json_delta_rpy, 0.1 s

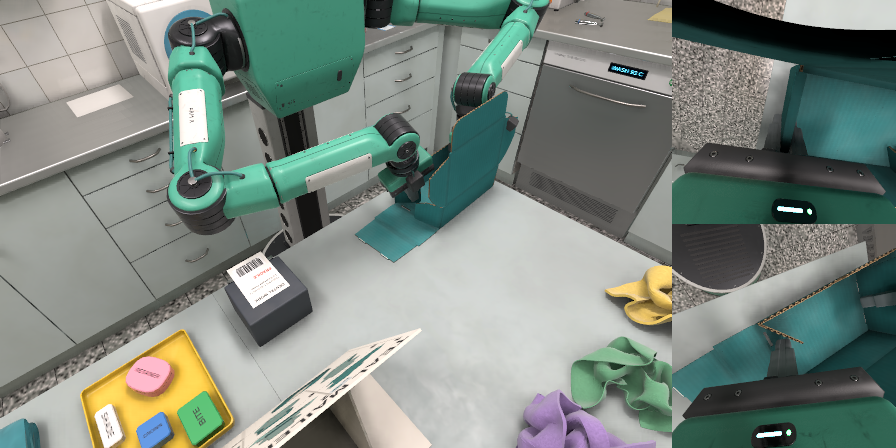R 485 32 44, -11 35 -93, 15 93 34, 0. L 477 229 22, 9 2 -100, 13 -99 0, 9. Camera 997 -460 625, -64 35 -68, 55 83 -10

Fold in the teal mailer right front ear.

{"right": {"position": {"x": 4.3, "y": -14.8, "z": 0.8}, "rotation": {"roll": 0.2, "pitch": -1.2, "yaw": 0.0}}, "left": {"position": {"x": -0.1, "y": -0.2, "z": 1.6}, "grip": 0.04}}
